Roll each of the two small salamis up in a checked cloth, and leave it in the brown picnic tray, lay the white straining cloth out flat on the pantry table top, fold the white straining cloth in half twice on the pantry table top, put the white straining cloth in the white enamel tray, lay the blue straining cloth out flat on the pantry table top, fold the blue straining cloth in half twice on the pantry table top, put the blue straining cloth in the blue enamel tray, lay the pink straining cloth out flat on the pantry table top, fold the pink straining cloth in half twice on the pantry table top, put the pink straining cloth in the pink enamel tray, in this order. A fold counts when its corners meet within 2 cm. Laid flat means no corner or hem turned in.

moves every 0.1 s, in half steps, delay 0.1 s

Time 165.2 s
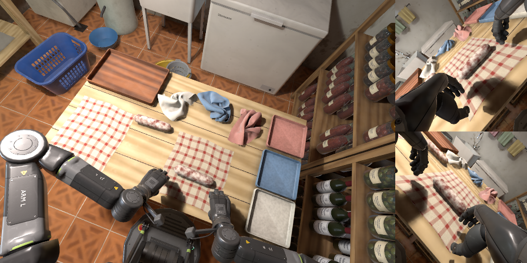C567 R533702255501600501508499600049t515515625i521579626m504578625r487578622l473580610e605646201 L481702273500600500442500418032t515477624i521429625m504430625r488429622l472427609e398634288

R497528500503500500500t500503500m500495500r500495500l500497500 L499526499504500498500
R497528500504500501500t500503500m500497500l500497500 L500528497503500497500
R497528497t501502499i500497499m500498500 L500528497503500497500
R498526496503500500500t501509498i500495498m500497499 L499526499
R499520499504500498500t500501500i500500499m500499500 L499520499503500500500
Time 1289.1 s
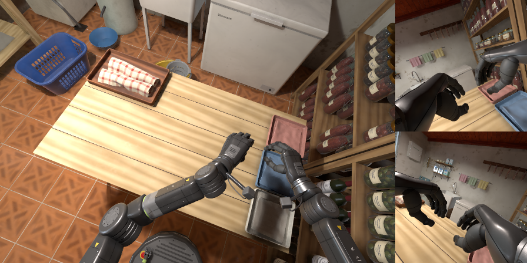C567 R578657297467581549507450586020t515529624i521564625m504565625r487565622l472567609e596606180 L559657301552581527463549421020t515470624i521436625m504436625r487435622l472433609e459663242

hold
hold
hold
hold
hold
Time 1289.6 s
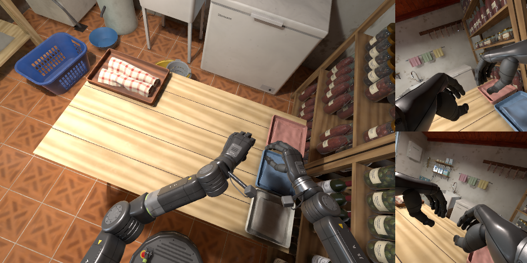C567 R579657297467580549507450586020t515529624i521564625m504565625r487565622l472567609e597605180 L560658301552581527463549421020t515470624i521436625m504436625r487435622l472433609e459663242

hold
hold
R489496485499500499500t500498500i500501500m500501500r500502500l500502500 L478496488501500501500t500502500i500499500m500498500r500498500l500498500
R480494468498502496500t500493500i500507500m500507500r500507500l500507500 L457496479500500503500t500508500i500493500m500493500r500492500l500493500
R473492456497502494500t500487500i500513500m500513500r501511500l500512500 L438496473500500506500t500513500i500487500m500487500r501489500l500487500
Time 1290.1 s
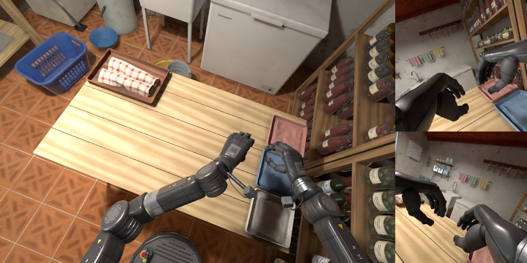C567 R578658296467581548507451587022t515528624i521565625m504565625r487566622l472568609e597605179 L558658301551582527463549421021t515471624i521435625m504435625r487434622l472432609e458664242

R470494447497502492500t500484500i500516500m500516500r501512500l500516500 L431494466499502507500t500516500i500483500m500484500r501485500l500485500
R468496443495502493500t500482500i500517500m500517500r500514500l500517499 L426494465500502508500t500518500i500482500m500482500r500483500l500483499
R468498443495502493500t500482500i500517500m500518500r500517500l500516497 L426496465500502508500t500518500i500483500m500482500r500481500l500484498
R467496445495502493500t500482500i500518500m500518500r500518500l500514495 L426494465500502508500t500518500i500483500m500482500r500482499l500485496
R467498445495502493500i500512500r500515499 L426494465499502510500r500488499
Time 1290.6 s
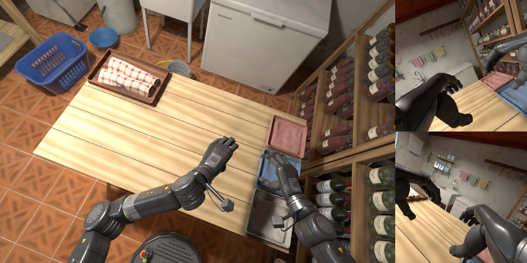C567 R571657282473584547506453588071t515504625i521590626m504590626r488588622l472592608e604605168 L541657292546585527459547422072t515496625i521409625m504409625r488409622l472407608e444669243

R468496443495502493500l500505498 L425494466499500510500m500494500l500495498
R468496443495502493500 L424496465499500507500r500498500e436500501
R467496445495502493500 L424496465499502507500
R467496445495502493500 L425496463500502508500
R467496445495502493500e505488474 L426498465499502510500
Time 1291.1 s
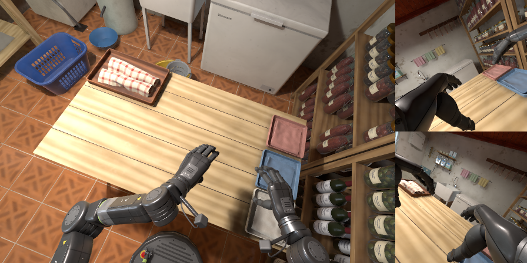C567 R564657268480587544505456589090t515494624i521599626m504599626r488599621l472599605e609605159 L522656284540588527455544422090t515506624i521401625m504401625r488400621l472401605e428670243

R468496443495502493500 L425498463499502510500
R468496443495502493500e508500477 L425496463500502508500
R471496446495502493500e509508478 L429496467500500508500
R477498457 L445496474
R485498472497500497500 L462496482499500504500
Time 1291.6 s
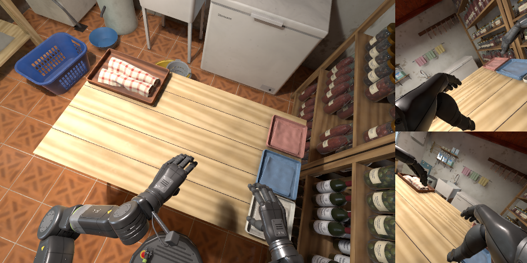C567 R557656256485589542505458591090t515494624i521599626m504599626r488599621l472599605e611605152 L505656276535590527452542423090t515506624i521401625m504401625r488400621l472401605e413670241

R491496486 L480496489
R497498494499500499500 L493498496
hold
hold
hold
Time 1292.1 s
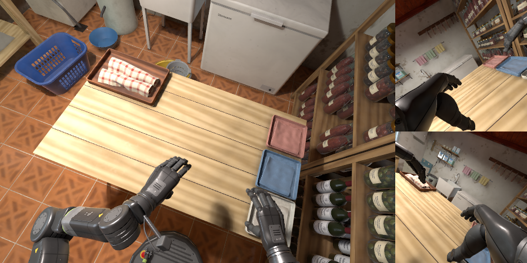C567 R556656252487590541504459591090t515494624i521599626m504599626r488599621l472599605e611605151 L500656273533591527451540423090t515506624i521401625m504401625r488400621l472401605e408670240

hold
hold
L500498497
hold
hold
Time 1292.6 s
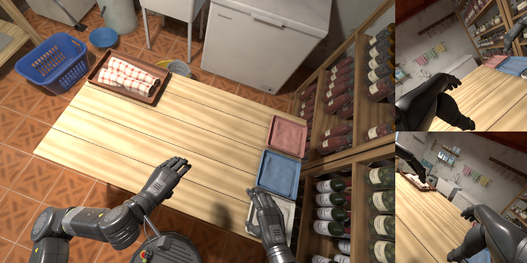C567 R556656252487590541504459591090t515494624i521599626m504599626r488599621l472599605e611605151 L500656273533591527451540423090t515506624i521401625m504401625r488400621l472401605e408670240

hold
hold
hold
hold
hold
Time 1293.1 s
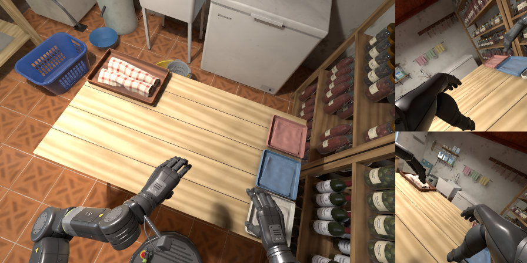C567 R556656252487590541504459591090t515494624i521599626m504599626r488599621l472599605e611605151 L500656273533591527451540423090t515506624i521401625m504401625r488400621l472401605e409670240

done
